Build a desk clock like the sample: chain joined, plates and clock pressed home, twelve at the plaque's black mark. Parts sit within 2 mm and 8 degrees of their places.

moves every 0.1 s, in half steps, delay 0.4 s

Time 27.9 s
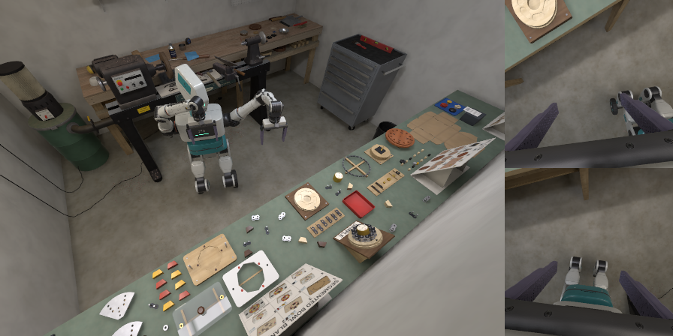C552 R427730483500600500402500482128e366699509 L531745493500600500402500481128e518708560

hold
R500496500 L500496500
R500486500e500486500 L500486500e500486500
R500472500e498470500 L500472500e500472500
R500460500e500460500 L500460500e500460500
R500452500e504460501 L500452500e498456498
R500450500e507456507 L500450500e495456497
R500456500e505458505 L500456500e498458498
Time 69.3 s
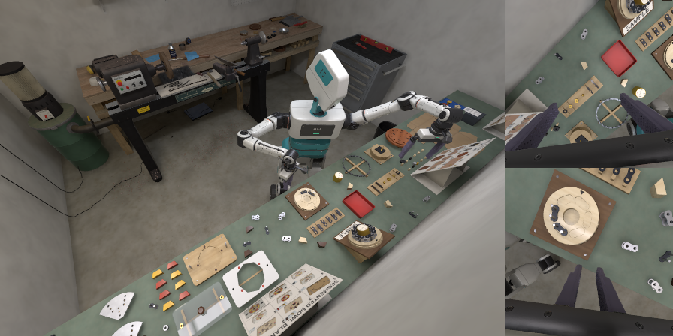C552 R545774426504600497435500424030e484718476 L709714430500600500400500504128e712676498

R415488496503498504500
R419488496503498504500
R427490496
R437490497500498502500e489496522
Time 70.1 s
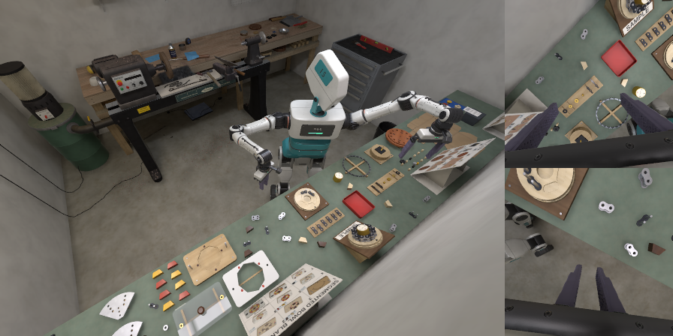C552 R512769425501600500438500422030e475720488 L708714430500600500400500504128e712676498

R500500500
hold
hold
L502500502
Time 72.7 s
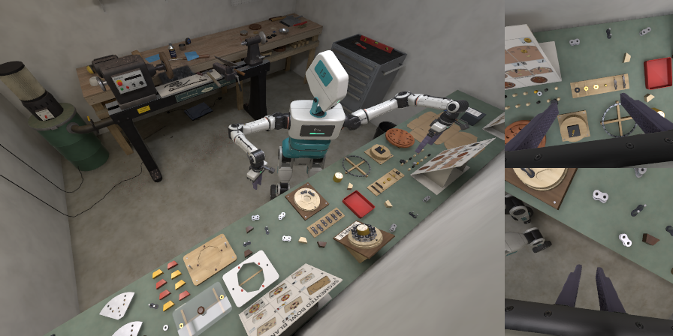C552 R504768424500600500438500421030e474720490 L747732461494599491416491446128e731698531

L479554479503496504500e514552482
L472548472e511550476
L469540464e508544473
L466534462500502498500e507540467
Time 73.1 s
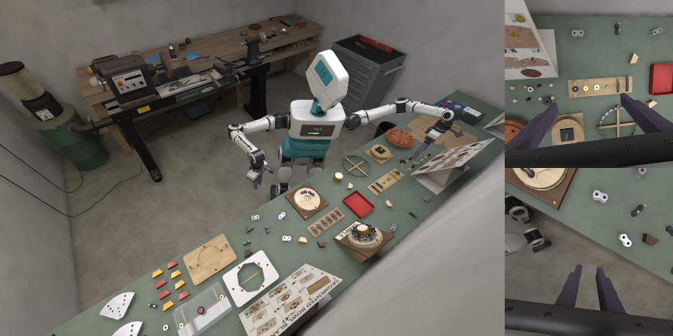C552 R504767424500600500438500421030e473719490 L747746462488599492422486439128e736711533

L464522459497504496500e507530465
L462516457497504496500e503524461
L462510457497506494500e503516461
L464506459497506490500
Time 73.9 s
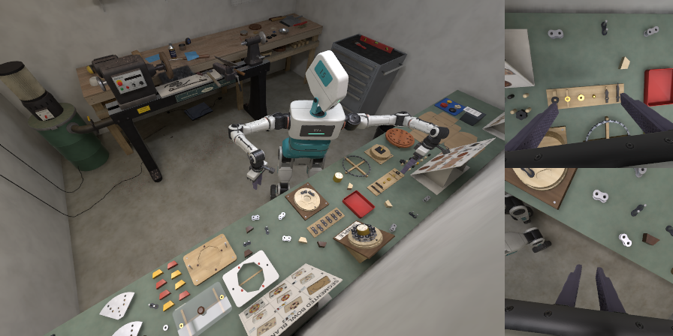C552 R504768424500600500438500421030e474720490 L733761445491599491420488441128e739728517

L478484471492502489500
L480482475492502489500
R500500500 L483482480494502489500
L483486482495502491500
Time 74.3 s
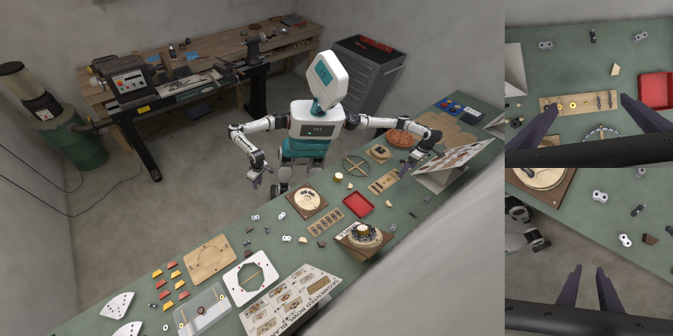C552 R504767424500600500438500421030e473719490 L726759437499599487417492444128e738728509

L488486484495502493500
L492488489497502494500
L493490491497502494500
L495494495
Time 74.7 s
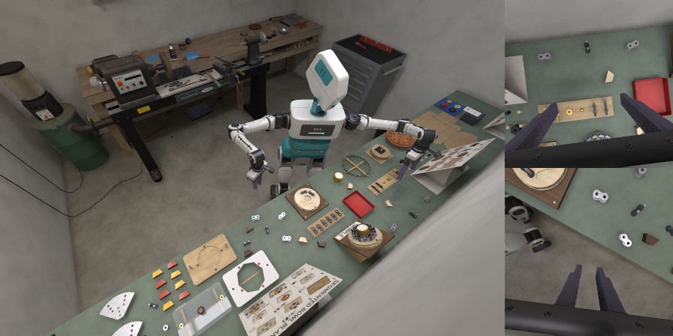C552 R504768424500600500438500421030e473719490 L722756433507598483416496445128e737729504

hold
Le501482508
L500500500
hold
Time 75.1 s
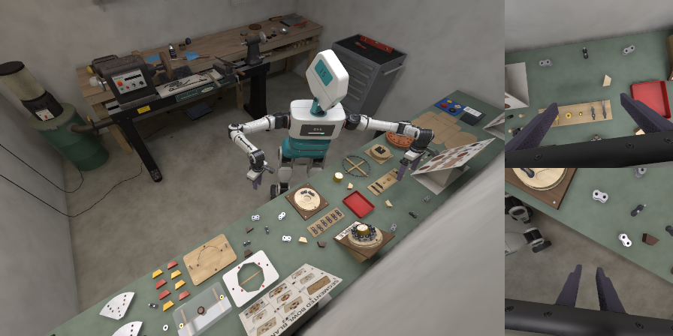C552 R504768424500600500438500421030e473719490 L720753430512597480415499447128e736729500

hold
L508510487500500500460
L518522471500498500460
L526534456500498500460
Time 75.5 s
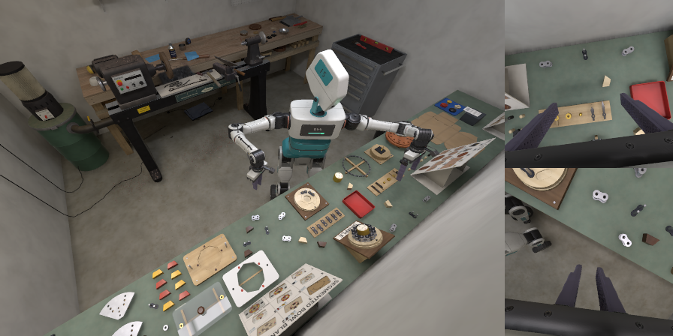C552 R504768424500600500438500421030e473719490 L719752430512597480415499447128e736729500

L532540445500498500460
L536544438500496500460
L537548436498496498460
L539550436498498498466
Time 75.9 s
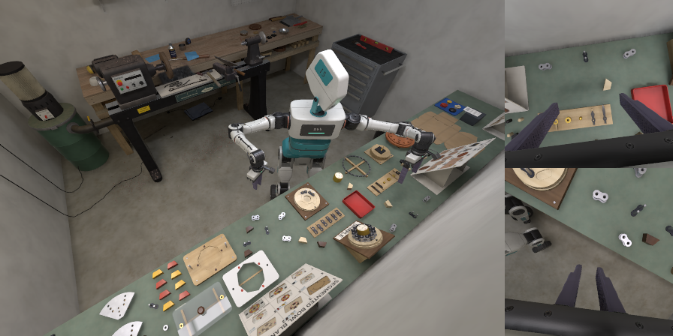C552 R504768424500600500438500421030e473719490 L723757424512597480416499446103e735730498

L539548436498498498500
L537550436498496498500
L534554441
L529562451
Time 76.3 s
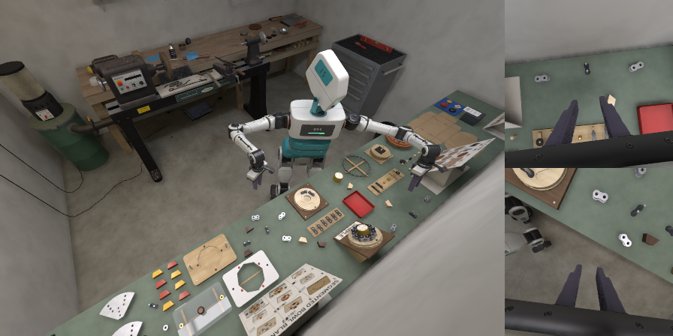C552 R504768424500600500438500421030e473719490 L730766412512597481417499444034e733732492

L523568462498498498500
L516568473
L512562482
L508548489e498510498
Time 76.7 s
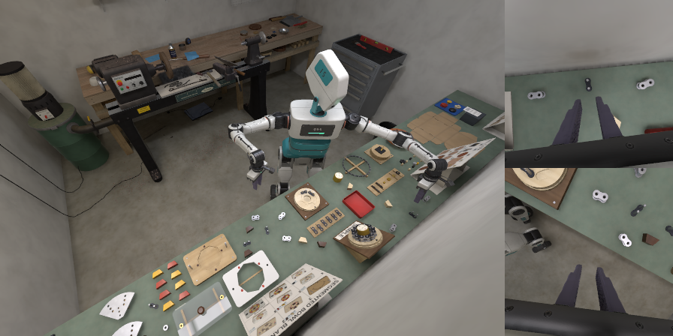C552 R504768424500600500438500421030e473719490 L738779398513597481418499442029e728737482

L507534493500500500500e498504498
L504518497
hold
hold
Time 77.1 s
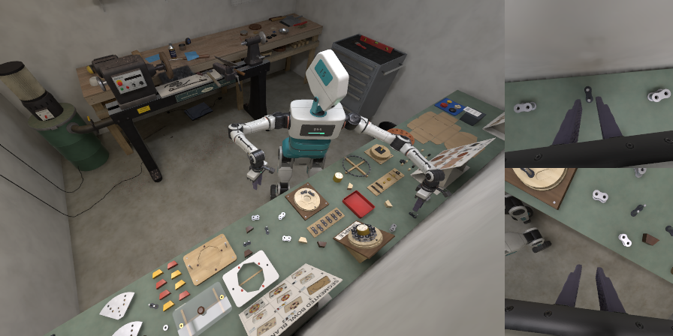C552 R504768424500600500438500421030e473719490 L741792394513597481419499442029e726740480

hold
hold
L502508498
L501516496
L503526492
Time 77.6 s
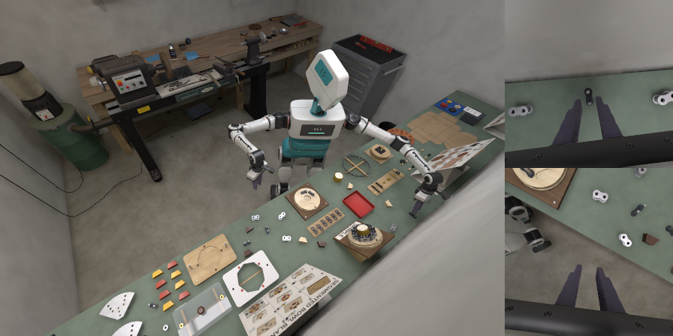C552 R504768424500600500438500421030e473719490 L741795393513597481419499442029e726741480

L505532491
L507534491498500498500
L505532493
L503524495
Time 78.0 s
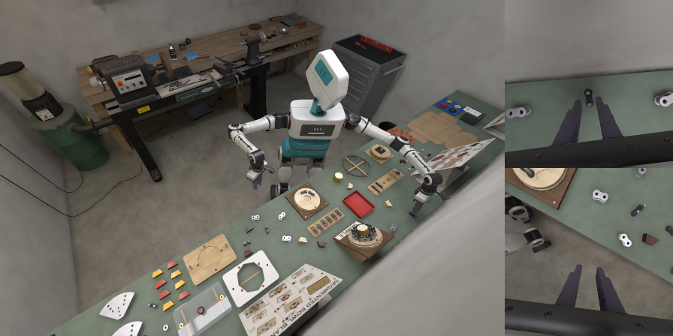C552 R504768424500600500438500421030e473719490 L742798392513597481419499442029e725742479

L503516495
hold
hold
hold
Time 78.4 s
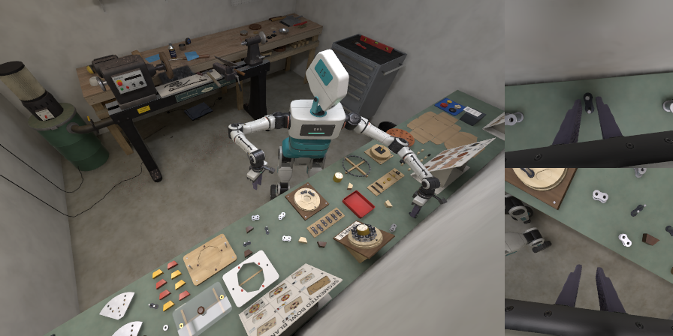C552 R504768424500600500438500421030e473719490 L743805391514597480419499442029e725744479

hold
L500500500500500500496
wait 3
L500500500500500500496
hold
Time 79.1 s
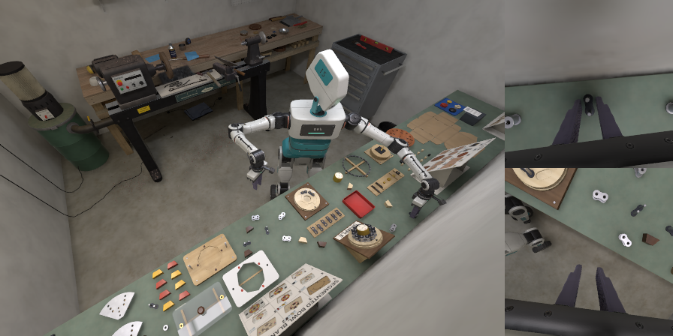C552 R504768424500600500438500421030e473719490 L743806390514597480419499442029e724744478

L500500500500500500496
hold
L500500500500500500496
hold
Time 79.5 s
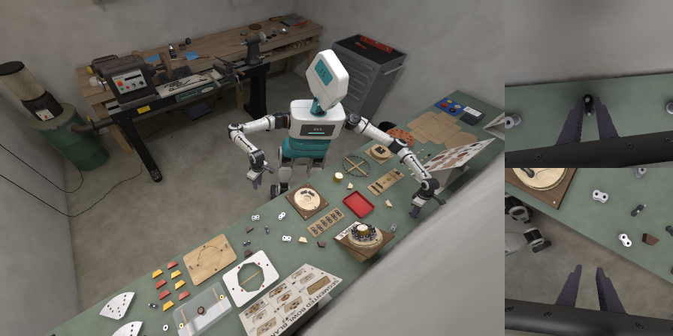C552 R504768424500600500438500421030e473719490 L743806390514597480419499442023e724744478

L500500500500500500496
hold
L500500500500500500497
hold
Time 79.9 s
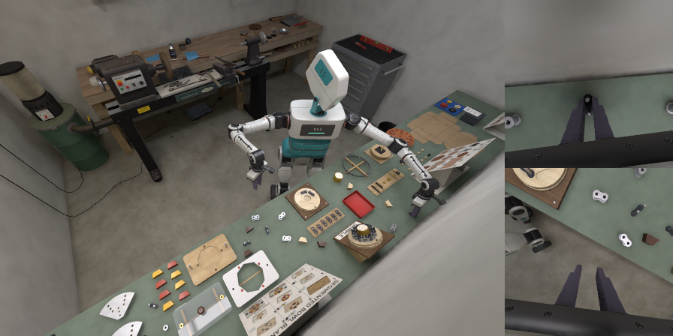C552 R504768424500600500438500421030e473719490 L743806390514597480419499442015e724744478

L500500500500500500497
hold
hold
hold
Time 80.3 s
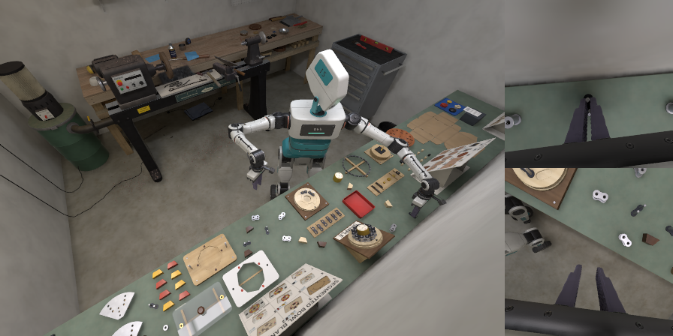C552 R504768424500600500438500421030e473719490 L743806390514597480419499442007e724744478

L498480502
L499460504
L497440505
L489430506
L477432511500504500500
L464442515500508500500
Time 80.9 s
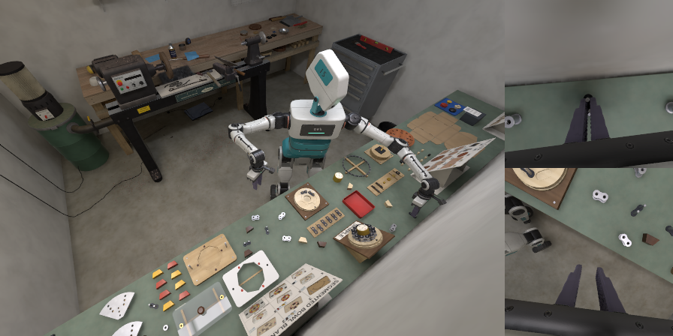C552 R504768424500600500438500421030e473719490 L743804391514597480419499442007e724744478

L445462522502510500500
L429478524502512502500e513492518
L419488526500516502500
L415490528500516502500
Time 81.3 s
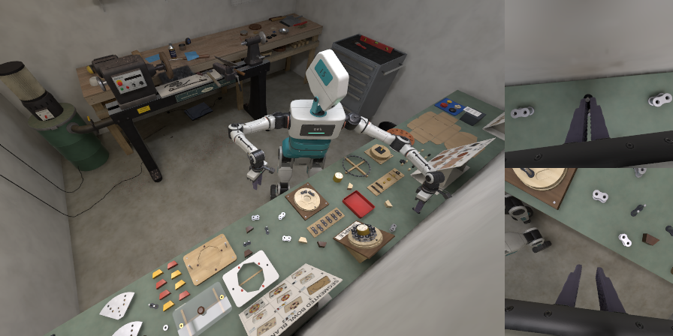C552 R504768424500600500438500421030e473719490 L740790392514597479418499443007e726740479

L413490529502516502500
L413492529502516502500
L413492529502516502500
L413492531500516502500
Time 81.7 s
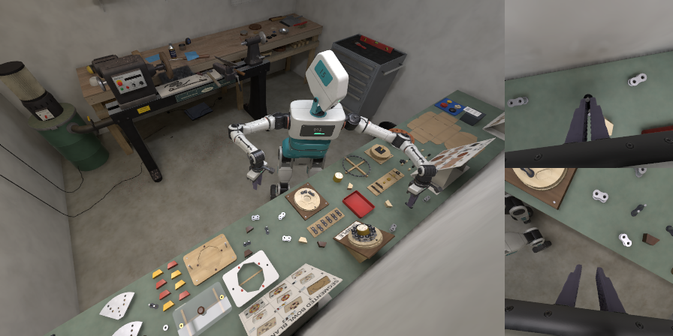C552 R504768424500600500438500421030e474720490 L724784398511597478412500452007e729738484

L413492531500516502500
L413490529502516502500
L413490527502516502500
L411492525500516502500e484498476
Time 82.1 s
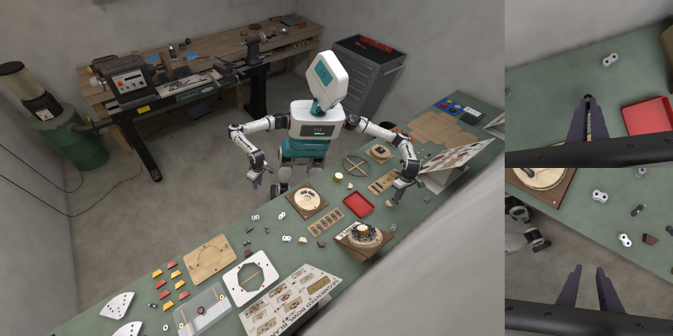C552 R504768424500600500438500421030e474719490 L707782404509597478408500462007e729739485

L412494521500514500500
L411496517500514500500
L411500513502512502500
L408504509502510502500e465494454
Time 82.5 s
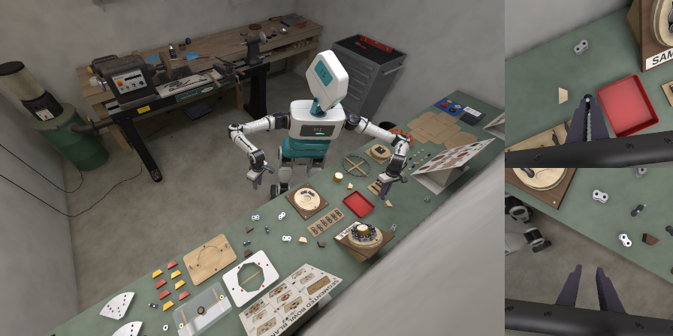C552 R504768424500600500438500421030e474719490 L686780411506597477403499474007e726740480

L408504507500512500500e463484455
L410502507500512500500e463480457
L410504509500510502500e455486456
L412504509500510502500e449492457
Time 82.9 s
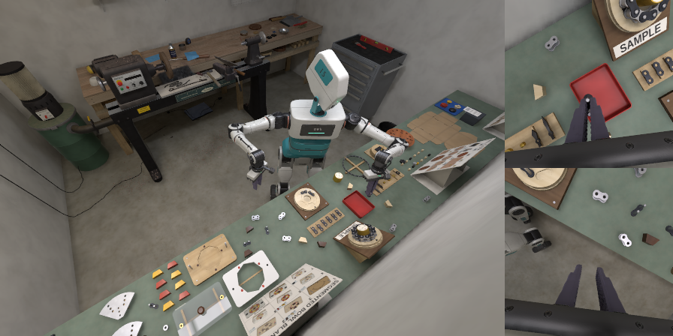C552 R504768424500600500438500421030e473719490 L669779414503597476401499483007e721741473

L410504507500512502500e448482459
L410504505500512502500e444482460
L410504507500510500500e438492460
L410504509500510500500e434500463
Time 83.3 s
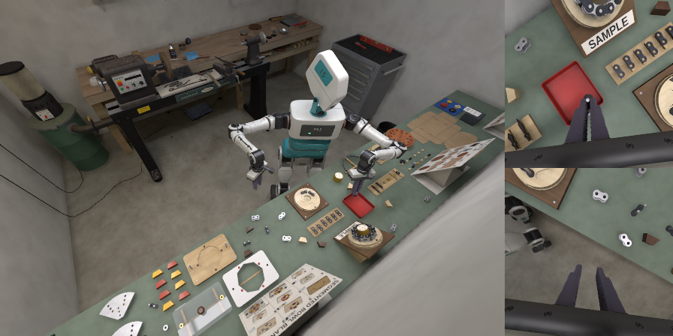C552 R504768424500600500438500421030e474719490 L649780416502597476400500491007e712737463

L408502507498512502500e431498468
L408504507498512502500
L410504507500512500500
L410506507500510500500
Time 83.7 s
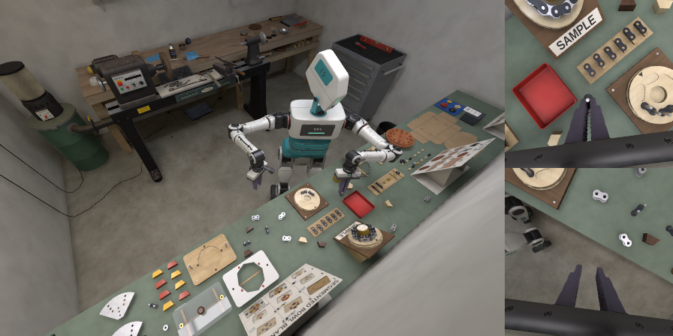C552 R504768424500600500438500421030e473719490 L626781418500597477400500500007e695734452

L408504505498510502500
L408504507498512502500
L410502507500512502500
L412504507500510502500
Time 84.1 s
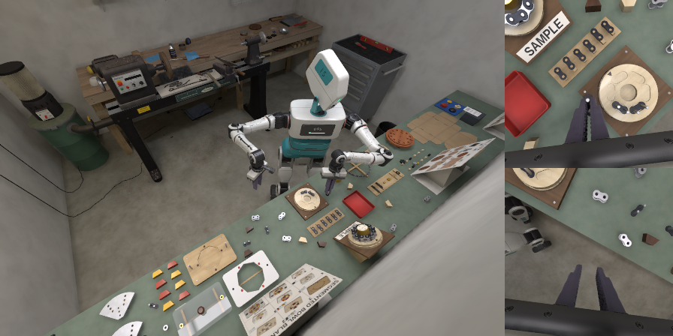C552 R504768424500600500438500421030e473719490 L609782419498597477400500508007e682734447

L422514505498510500500e436496501
L434524505498508500500e448500503
L454538505498506502500
L474546502
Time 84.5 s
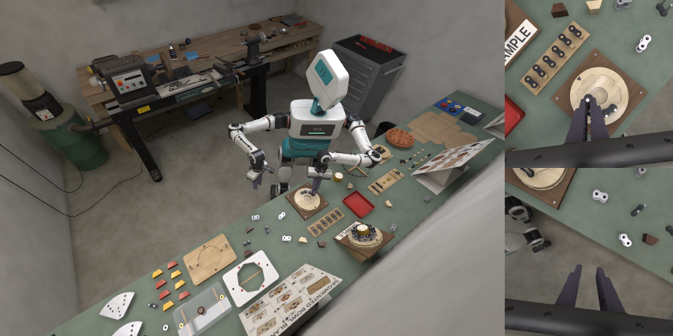C552 R504768424500600500438500421030e473719490 L589783421495597477401499516007e664734444

L490542499
L496532501
L498516500
hold
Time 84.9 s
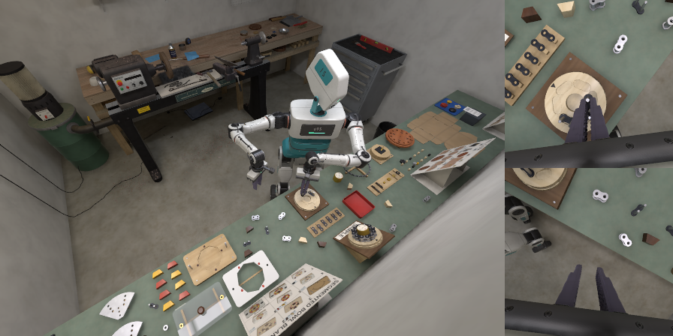C552 R504768424500600500438500421030e473719490 L574790422494597477402499522007e651736445

hold
hold
L500506498
L499514496500502498500
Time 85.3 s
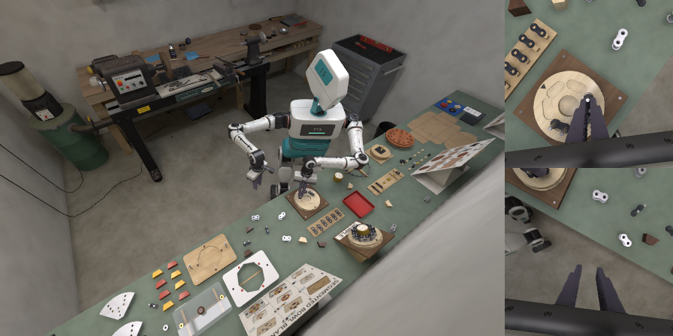C552 R504768424500600500438500421030e473719490 L573795422494597477402499522007e651739445

L500514498
L498510500
L498508500
L500506500
L500508500
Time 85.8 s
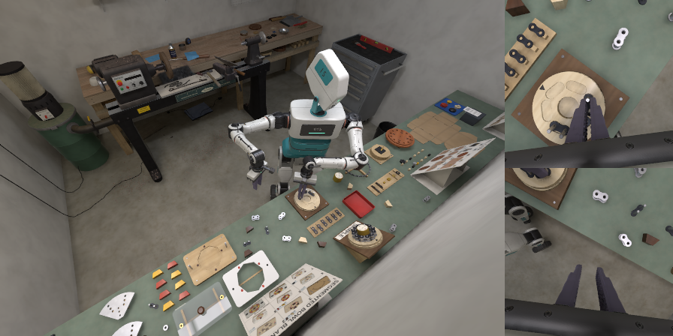C552 R504768424500600500438500421030e473719490 L573797421494597477403500523007e651740445

hold
hold
L500504500502498500500
L502504500
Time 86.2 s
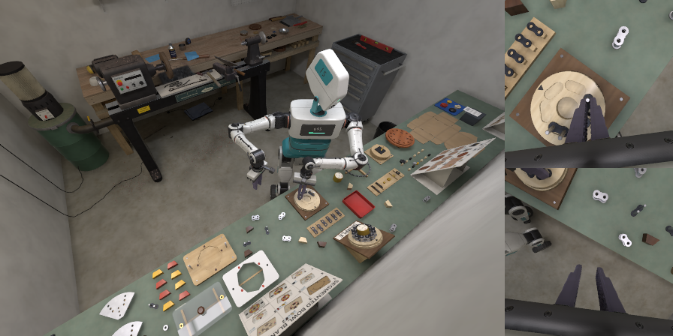C552 R504768424500600500438500421030e473719490 L573798422494597476403500523007e651740445

hold
hold
L502502500500500500523
hold
hold
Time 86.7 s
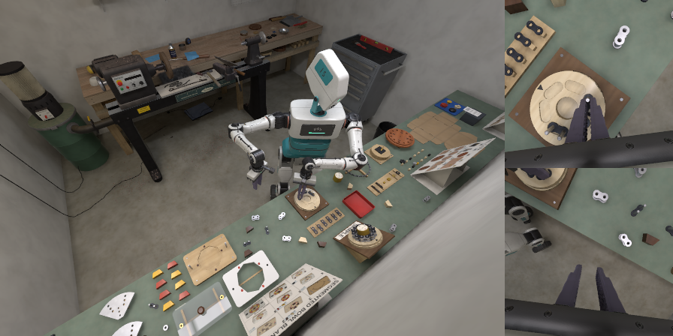C552 R504768424500600500438500421030e473719490 L573799422494597477403499522007e651740445

hold
hold
hold
L500480500
L502460500
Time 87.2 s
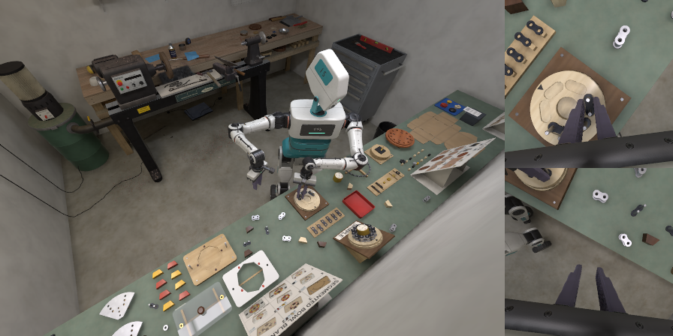C552 R504768424500600500438500421030e473719490 L573799421494597477403499522029e651740445

L506446499500498500500
L514438498
L532442499500494500500
L552452499500492500500e540474494
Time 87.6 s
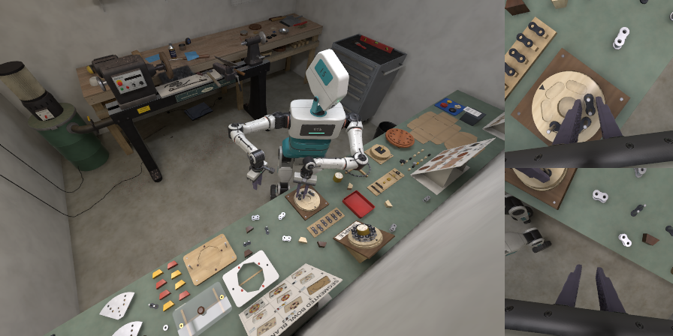C552 R504768424500600500438500421030e473719490 L573796421494597477403499522030e651740445

L568464496500490500500e558480496
L578472495502488500500e566484499
Re500500500 L582476494502486500500e571470504
L584478492502486500500e574470508
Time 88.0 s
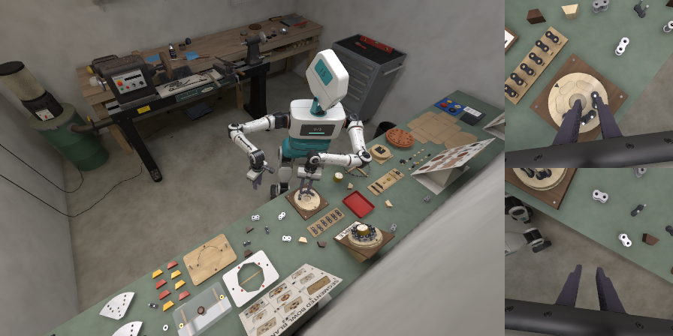C552 R504768424500600500438500421030e473719490 L578784421494597476402499519030e653734445

L584482494502486498500e570488510
L586488494502484498500e571498514
L586494492500482500500e571494518
L586500492500482500500e572482524
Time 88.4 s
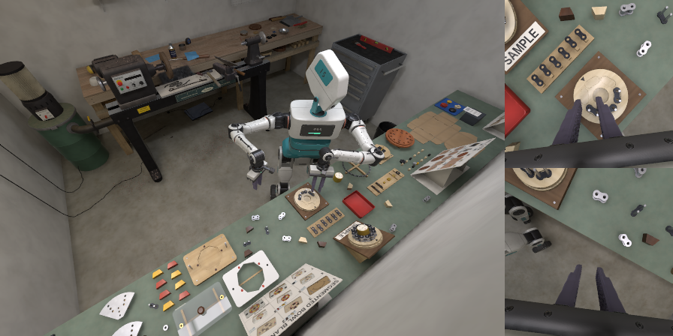C552 R504768424500600500438500421030e474720490 L597777420496597476400498509030e672727445

L587498489500482498500e568480527
L589502489502482498500e565494529
L587502489502482500500
L587502489502482500500
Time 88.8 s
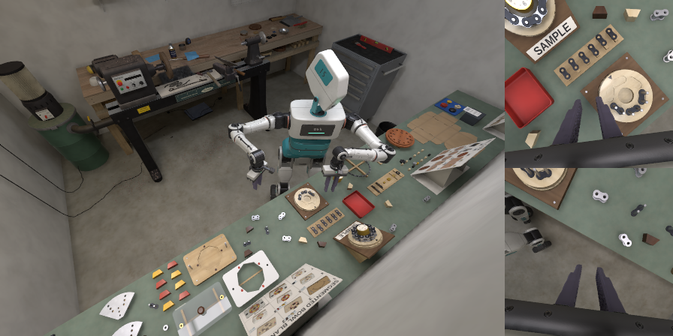C552 R504768424500600500438500421030e473719490 L616775418499597476400498496030e688725449

L585502490500482498500
L585502488500480498500
L585502488500480500500
L587502489500482500500
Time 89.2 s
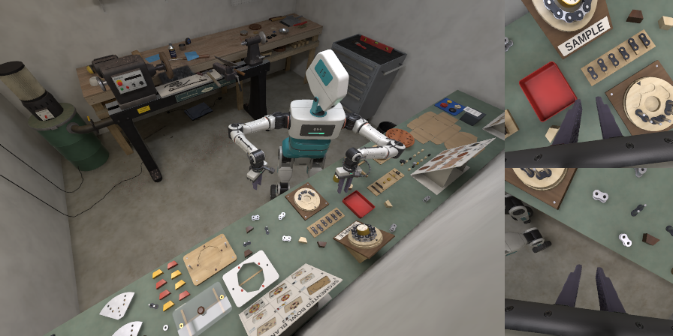C552 R504768424500600500438500421030e473719490 L636775416503597477402498482030e703726456

L587502489500482498500
L587502487502482498500e538496539
L582504480502480500500
L577504473500480500500
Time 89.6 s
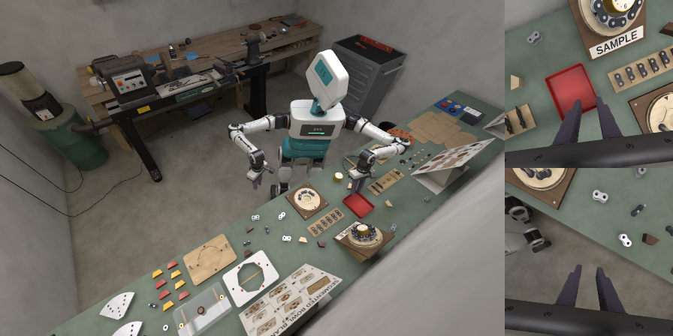C552 R504768424500600500438500421030e473719490 L655776413506597477405498468030e714727465

L567504460500480498500
L559506447500478498500
L550508438500478498500
L547510431498478498500
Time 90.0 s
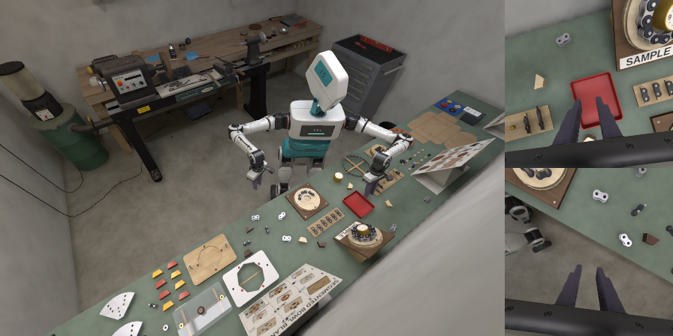C552 R504768424500600500438500421030e474720490 L671776410509597479410499456030e720727471

L546510429498478500500
L544510427500478500500
L542512429500478498500e461492465
L541516434498480498500
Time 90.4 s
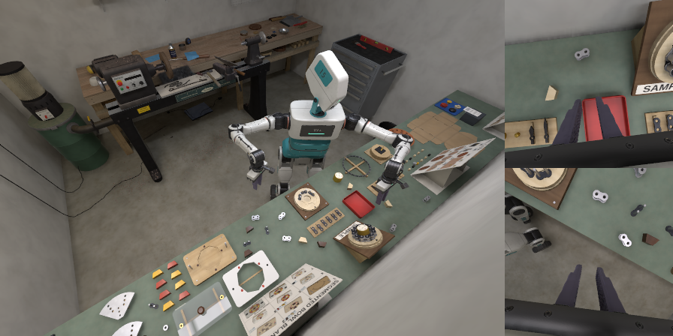C552 R504768424500600500438500421030e474720490 L685778396513597481420499441030e718728468

L534528443496484499500
L528546456498490498500
L520554469498494498500
L513556480
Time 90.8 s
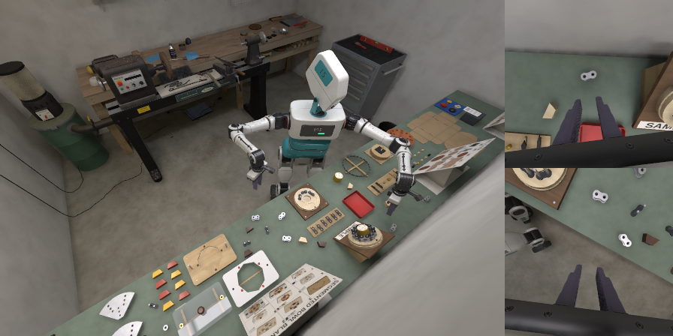C552 R504767424500600500438500421030e474719490 L694781381516598484431500428030e709727461

L510546488
L505532493
L501516496
hold
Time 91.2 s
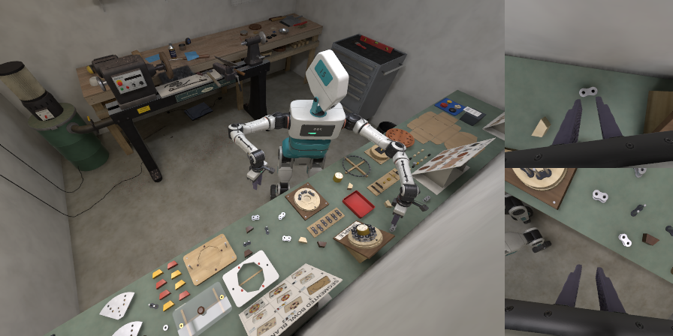C552 R504768424500600500438500421030e474719490 L699792374517597485435500424030e704731457

hold
hold
L502504500500500500534
L502510500
